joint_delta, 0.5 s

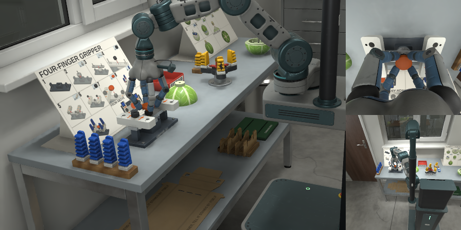R joints -90 57 36 73 -1 69 -11, 456 429 105, 3 2 -100, 71 70 4, 37, tips 0 -26 157, 27 0 157, 0 30 157, -28 0 157. Torso joints 459. Base. Camera -386 1677 706, 47 -79 -40, -87 -48 -9

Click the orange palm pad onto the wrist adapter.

R504496501499499503501508t500495500i505500500m500505501r495500500 B500500500
